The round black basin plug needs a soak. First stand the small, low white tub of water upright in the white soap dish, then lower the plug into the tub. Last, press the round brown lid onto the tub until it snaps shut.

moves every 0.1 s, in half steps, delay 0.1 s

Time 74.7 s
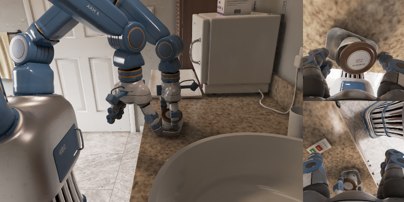C522 R483567390500600500417500556115t500428615i515571617m485570617e430470352 L511581428500600500511500401090t500557616i515445617m485444617e454482456

L497500506
L499500504
L499498504
L499498504
L499498504
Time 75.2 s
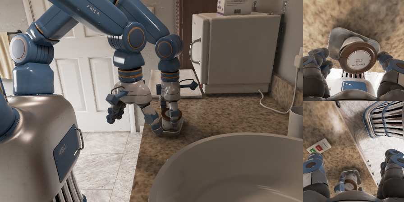C522 R483567390500600500417500556115t500428615i515571617m485570617e430470352 L511581429500600500511500401090t500557616i515445617m485444617e454482457

L499498504
hold
L500498503
hold
hold
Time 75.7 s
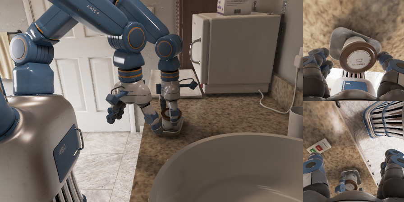C522 R483567390500600500417500556115t500428615i515571617m485570617e430470352 L511581430500600500511500401090t500557616i515445617m485444617e453481457

hold
hold
hold
L499498501
L499498504
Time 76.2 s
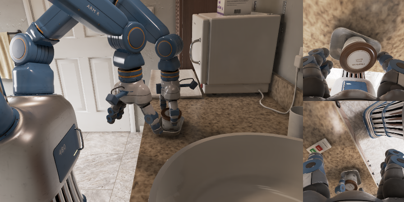C522 R483567390500600500417500556115t500428615i515571617m485570617e430470352 L511580430500600500511500401090t500557616i515445617m485444617e453481457

hold
hold
L499498501
hold
L499500501
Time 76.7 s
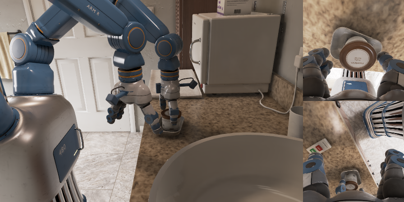C522 R483567390500600500417500556115t500428615i515571617m485570617e430470352 L511580431500600500511500401090t500557616i515445617m485444617e453481458

hold
hold
hold
hold
hold
